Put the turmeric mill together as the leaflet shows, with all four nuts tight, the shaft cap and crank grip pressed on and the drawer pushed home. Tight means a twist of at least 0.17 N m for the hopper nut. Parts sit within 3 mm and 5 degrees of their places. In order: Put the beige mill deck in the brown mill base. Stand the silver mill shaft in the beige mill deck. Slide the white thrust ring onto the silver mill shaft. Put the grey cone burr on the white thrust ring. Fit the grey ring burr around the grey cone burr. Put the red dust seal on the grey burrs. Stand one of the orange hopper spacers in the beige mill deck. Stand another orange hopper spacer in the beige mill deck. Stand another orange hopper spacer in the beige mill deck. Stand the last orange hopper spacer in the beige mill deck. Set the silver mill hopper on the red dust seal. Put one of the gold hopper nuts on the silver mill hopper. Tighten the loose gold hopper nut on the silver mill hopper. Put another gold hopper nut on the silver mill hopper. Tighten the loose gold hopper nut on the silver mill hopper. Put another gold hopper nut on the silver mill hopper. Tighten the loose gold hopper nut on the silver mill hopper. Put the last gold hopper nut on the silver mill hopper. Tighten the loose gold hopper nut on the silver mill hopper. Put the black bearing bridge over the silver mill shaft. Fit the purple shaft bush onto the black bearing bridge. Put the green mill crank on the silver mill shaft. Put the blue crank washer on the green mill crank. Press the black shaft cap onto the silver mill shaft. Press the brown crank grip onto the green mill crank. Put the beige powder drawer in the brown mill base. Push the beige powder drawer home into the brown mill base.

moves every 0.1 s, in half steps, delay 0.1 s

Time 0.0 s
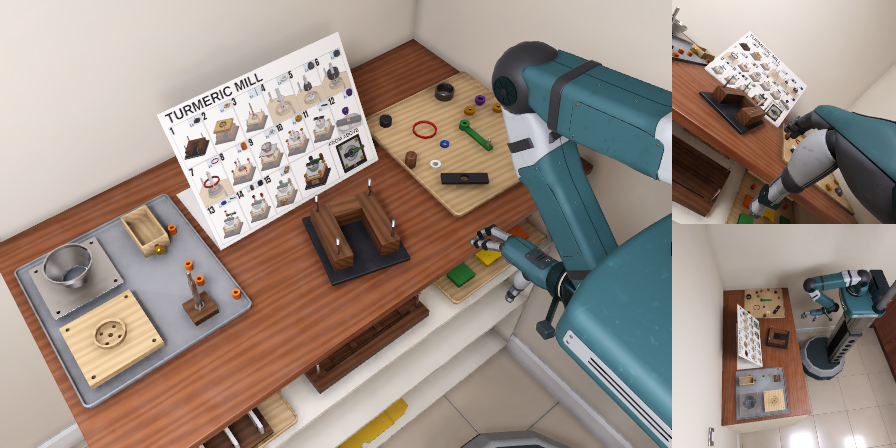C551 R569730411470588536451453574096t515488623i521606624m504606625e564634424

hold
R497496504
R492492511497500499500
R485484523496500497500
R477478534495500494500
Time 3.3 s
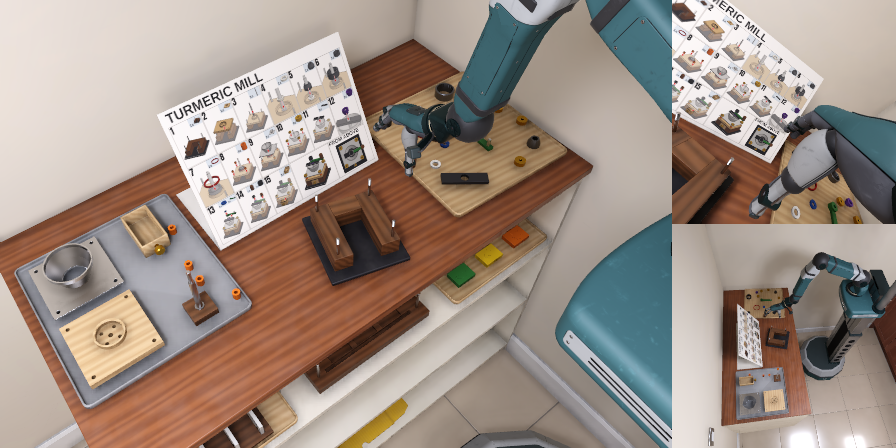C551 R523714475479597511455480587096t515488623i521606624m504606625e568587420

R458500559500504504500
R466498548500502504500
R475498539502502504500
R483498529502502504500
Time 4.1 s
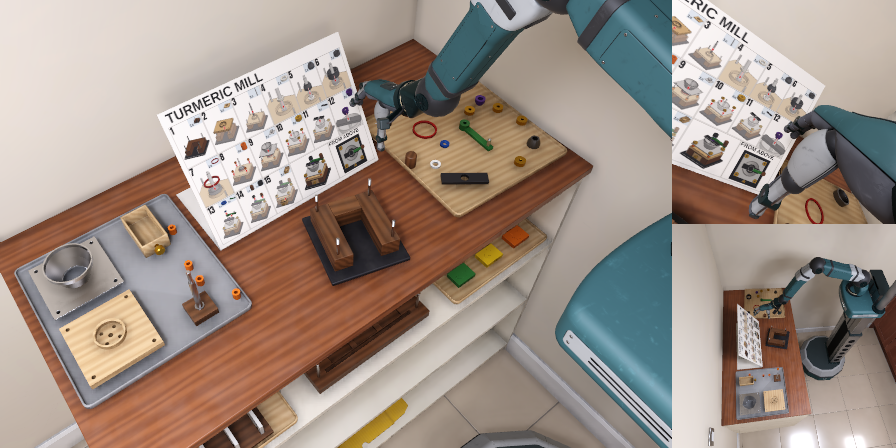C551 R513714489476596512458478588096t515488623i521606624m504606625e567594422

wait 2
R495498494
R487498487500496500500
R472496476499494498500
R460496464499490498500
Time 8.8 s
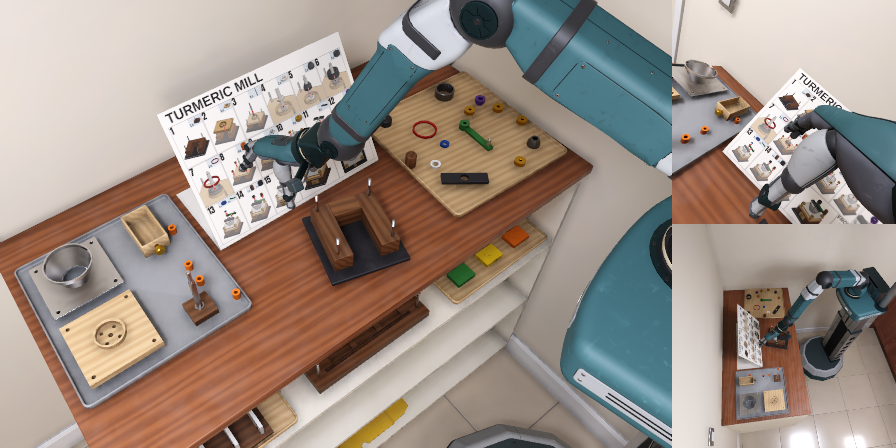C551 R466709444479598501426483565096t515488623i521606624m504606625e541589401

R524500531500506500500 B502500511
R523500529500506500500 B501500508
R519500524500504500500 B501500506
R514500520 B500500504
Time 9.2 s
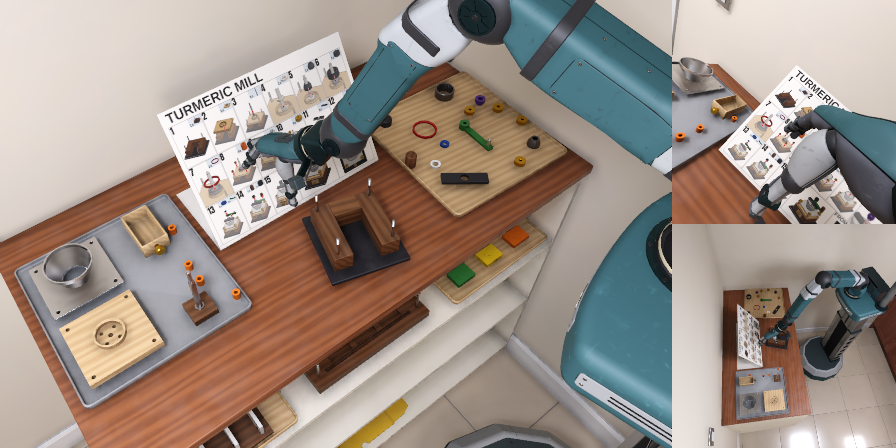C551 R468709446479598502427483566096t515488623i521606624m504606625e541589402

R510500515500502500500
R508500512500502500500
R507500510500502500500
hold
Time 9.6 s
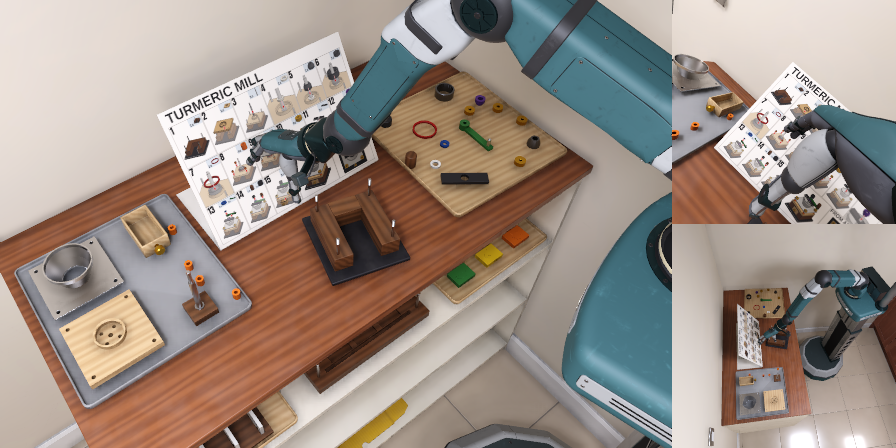C551 R469709448479598502428483567096t515488623i521606624m504606625e542589403

hold
R501498502
hold
hold
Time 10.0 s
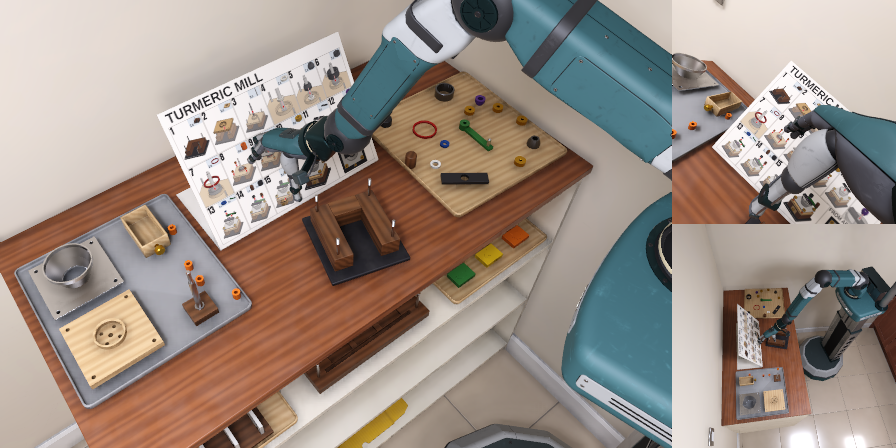C551 R469709448479598503428483567096t515488623i521606624m504606625e542589403

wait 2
B500500501
B501500506
B502500514
B503500523
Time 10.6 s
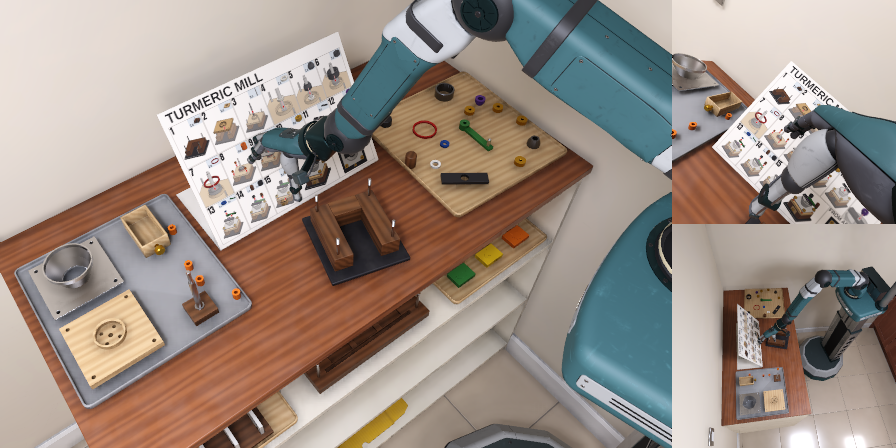C551 R468709447479598502427483567096t515488623i521606624m504606625e541589402

R499500498 B504500530
R499500498 B504500537
R499500498 B505500545
B506500551
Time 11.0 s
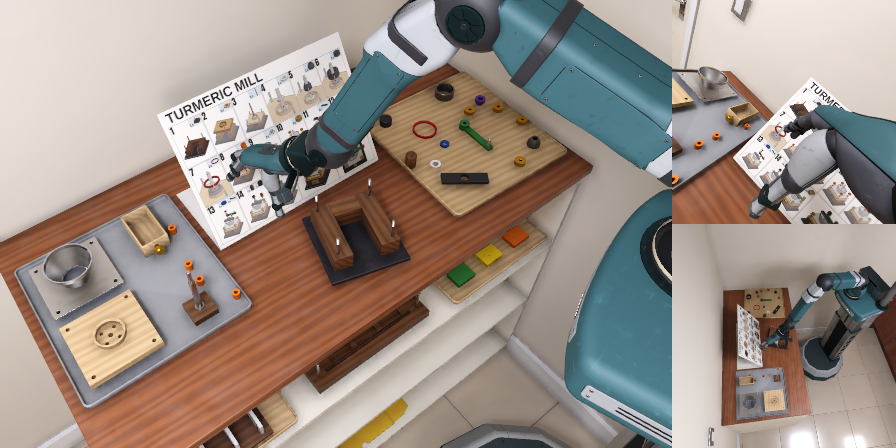C551 R458709433479598500421483559096t515488623i521606624m504606625e534589394

B508500557
B508500563
R499500498 B509501568
B509501573
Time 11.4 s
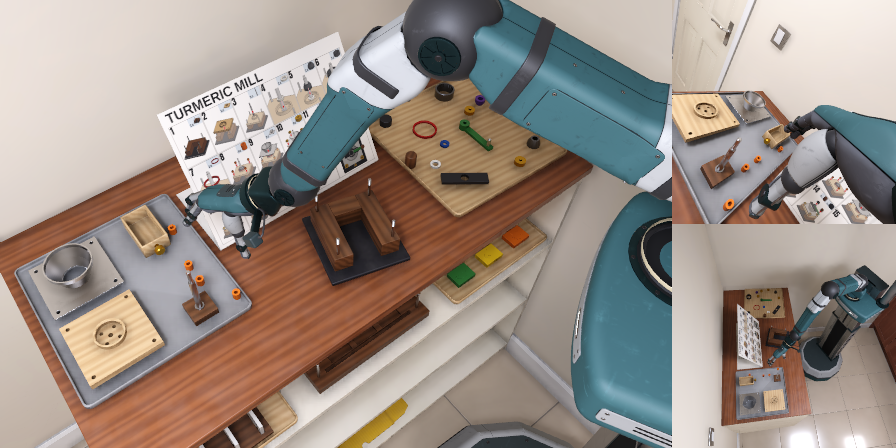C551 R443710405480598497412483545096t515488623i521606624m504606625e524589380

B509501576
B510501579
B511501581
B511501583
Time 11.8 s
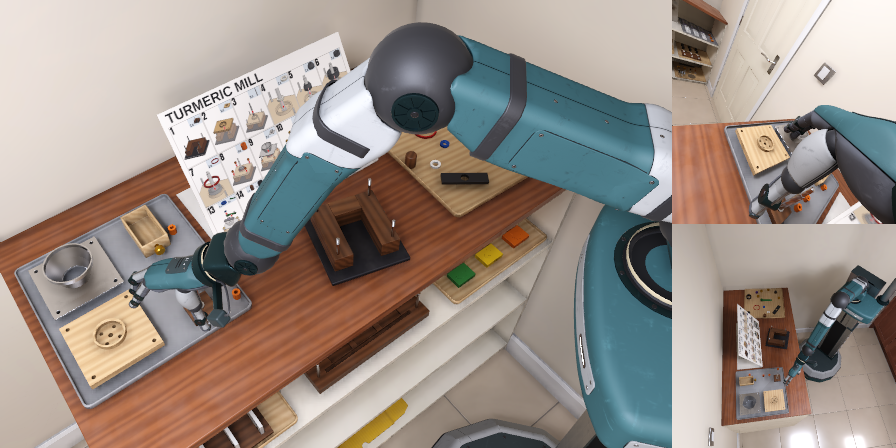C551 R431709366481598492404483523096t515488623i521606624m504606625e516589359

B510501585
B510501585
B511501584
B511501583
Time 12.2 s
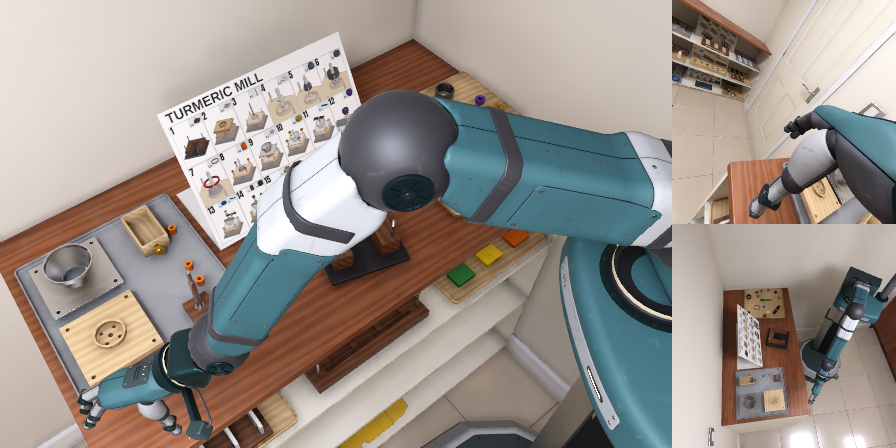C551 R428709320484598487401483499096t515488623i521606624m504606625e512589335

B510501581
B510501579
R502498499 B509501575
B509501571
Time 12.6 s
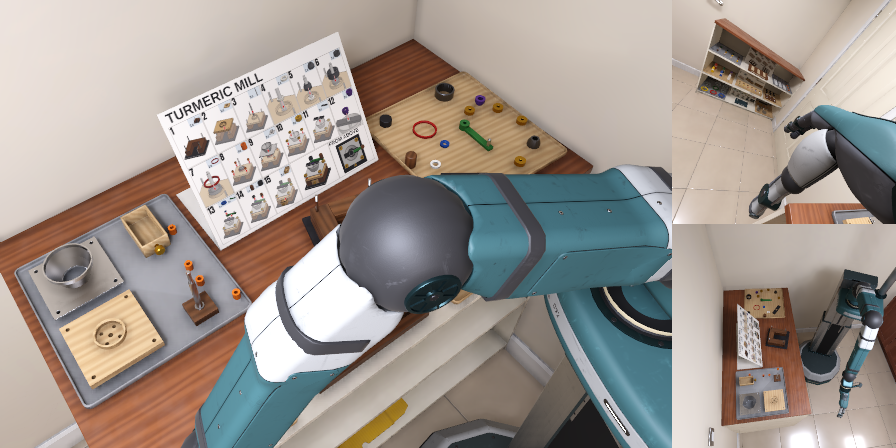C551 R437709278487598484405483475096t515488623i521606624m504606625e514589313

B508501566
B508501562
R500500500 B507501556
B506501549
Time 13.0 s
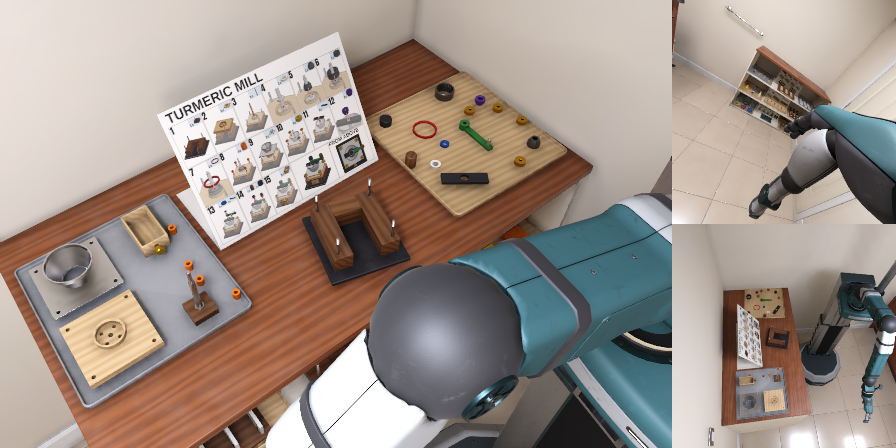C551 R450709246490598482411483457096t515488623i521606624m504606625e520589296

B505501543
R499500503 B504501536
B504501529
B503500520
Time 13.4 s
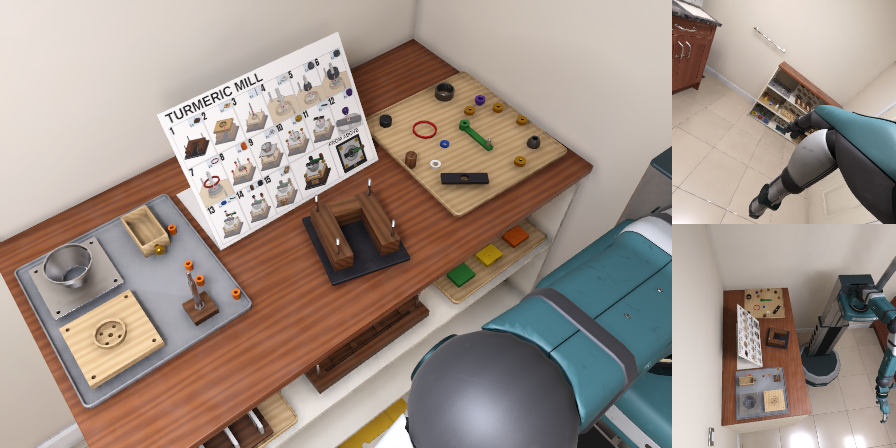C551 R462709228493598481417483447096t515488623i521606624m504606625e525589286

B502500512
R499500503 B501500505
R499498503 B507500502
B520500500
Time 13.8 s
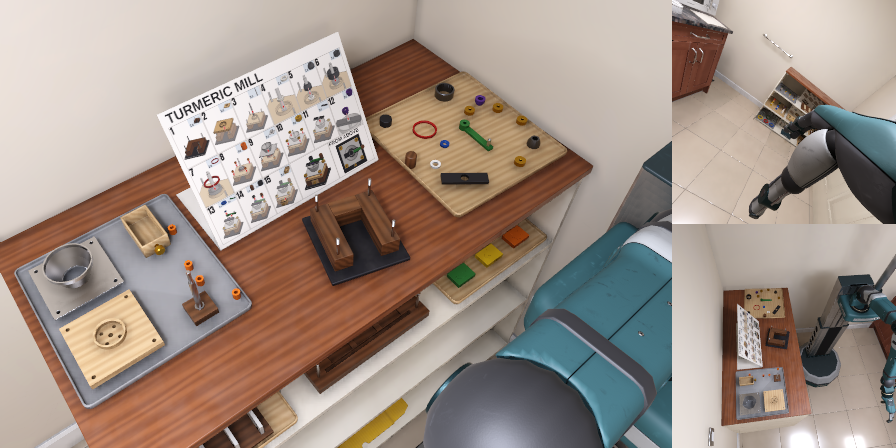C551 R465709223493598481419483444096t515488623i521606624m504606625e525589284

B534500499
B546500497
B555500497
B560500497
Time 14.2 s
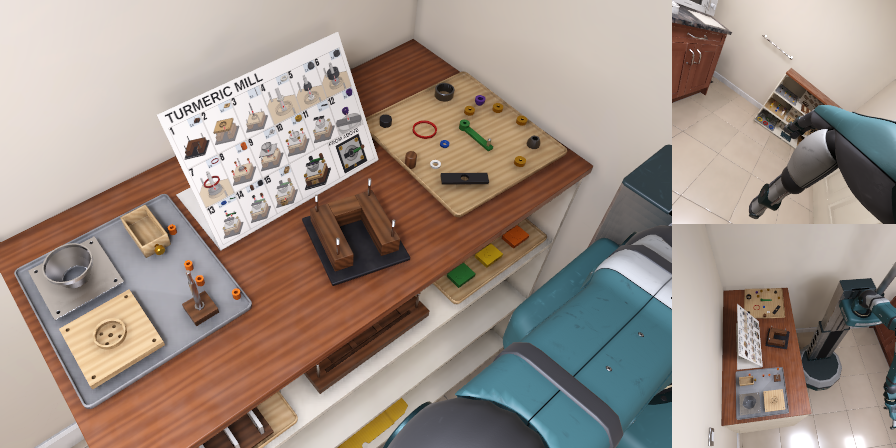C551 R454709212493598480419483444096t515488623i521606624m504606625e511589272

B561500498
B558500498
B552500499
B542500499
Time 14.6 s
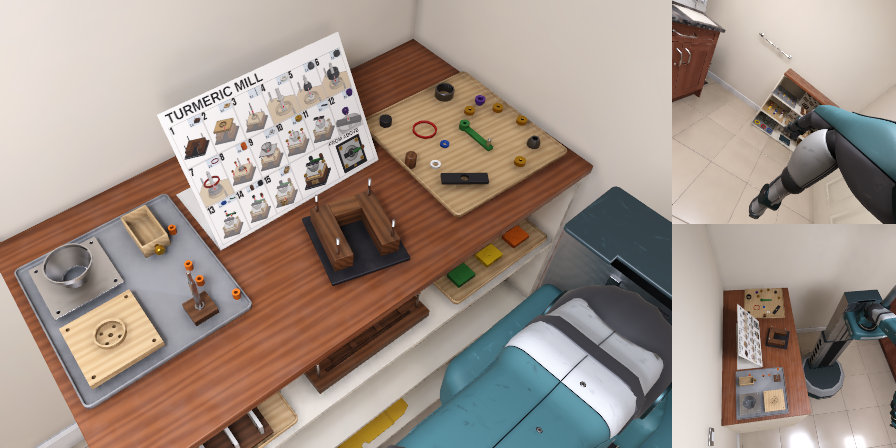C551 R433710196493598481419483444096t515488623i521606624m504606625e492589257

B529500500
B515500500
hold
hold
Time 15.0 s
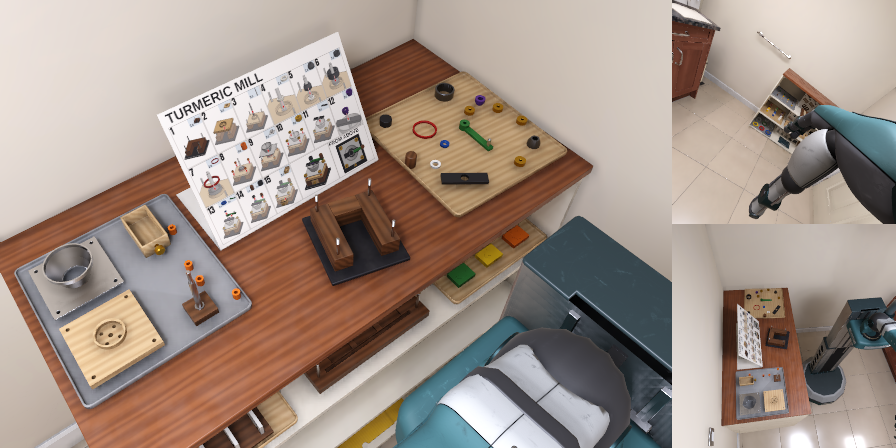C551 R424710190493598481419483444096t515488623i521606624m504606625e485589252

hold
hold
hold
hold
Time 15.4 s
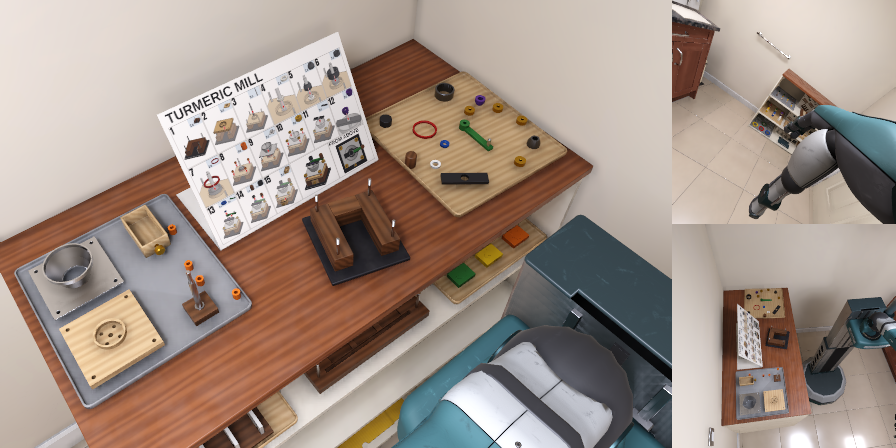C551 R425709190493598481419483444096t515488623i521606624m504606625e486589252

hold
hold
hold
R498500510500502500500
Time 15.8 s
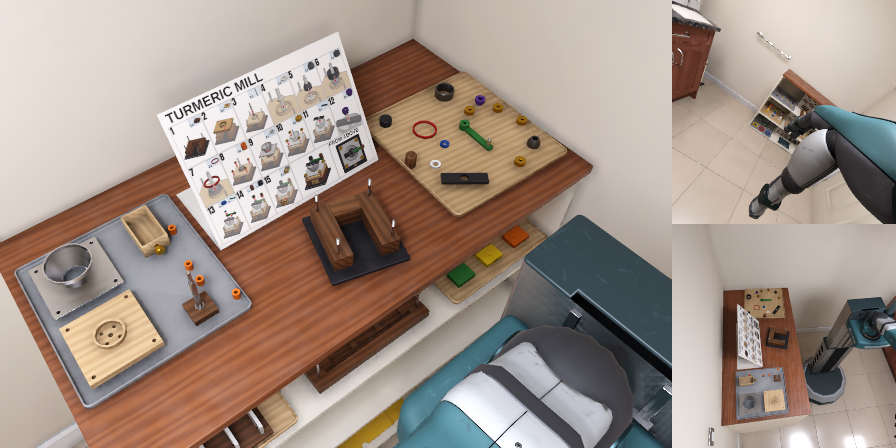C551 R426709190493598480419483444096t515488623i521606624m504606625e486589252

R496500524500504500500
R494502543502506499500
R491504558502508499500t500501500i500499500
R488504575502510499500t500505501i500497501m500498500
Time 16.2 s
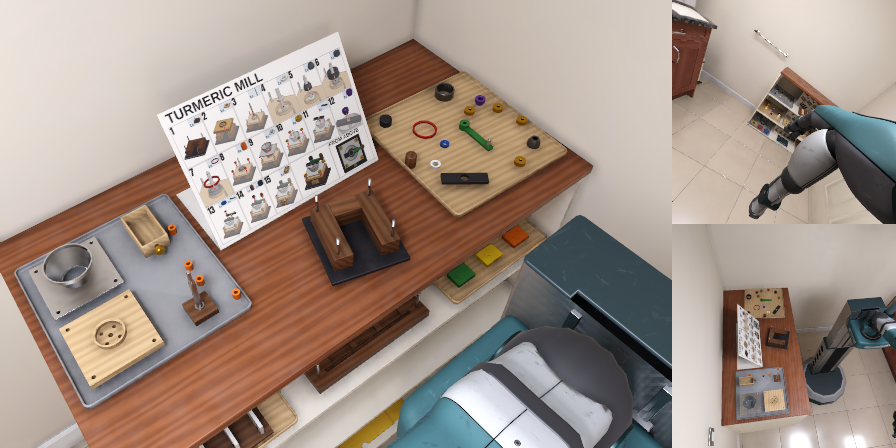C551 R425710197493598481417484447096t515488623i521606624m504606625e484587255

R487504591504512498500t501500500i500499501m500499500
R487504605504514498500t500499500m500498500
R485502610504516498500t500499500
R484504613504518498500
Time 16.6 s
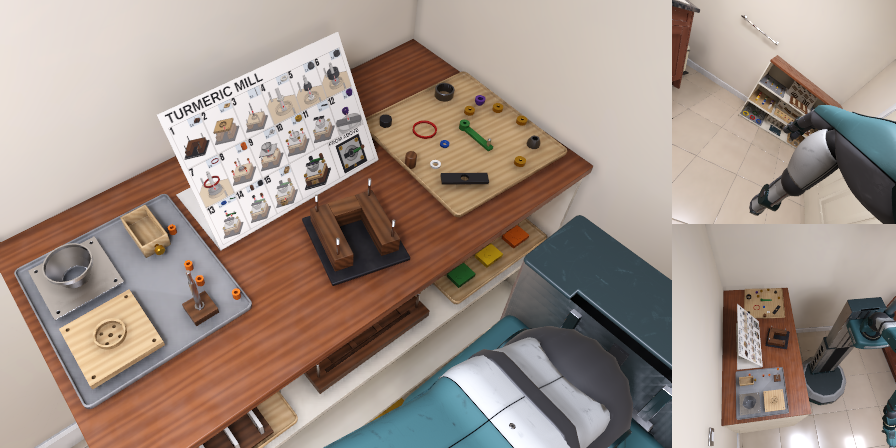C551 R422710216492598484412485455096t515489623i521603625m504605625e480583263

R483504614505518497500t500502501i500499500m500498500
R481504614505518497500i500501500
R481504614505518497500m500499500
R481504614504520498500t500505501i500499500m500498500
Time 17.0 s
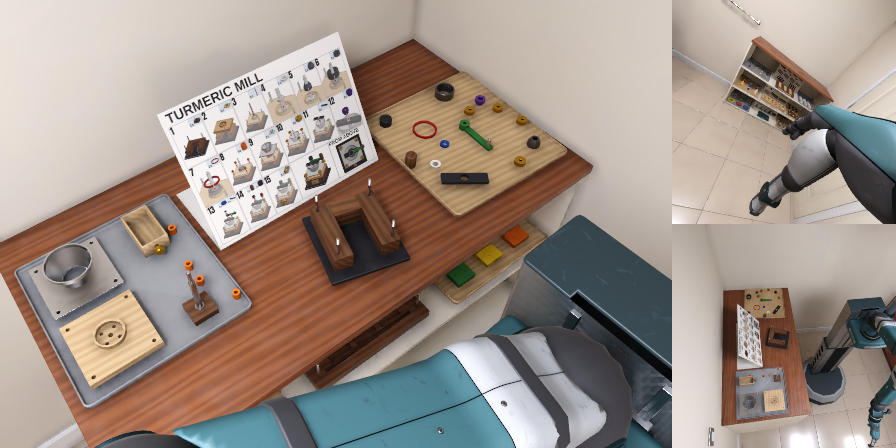C551 R419711240492599488407488467096t515491624i521600626m504603625e476580274

R483506615504520498500t500501500i500501500
R485506614504520498500t500504501
R485506614504522498500t499499500i500503499
R483504614503522496500
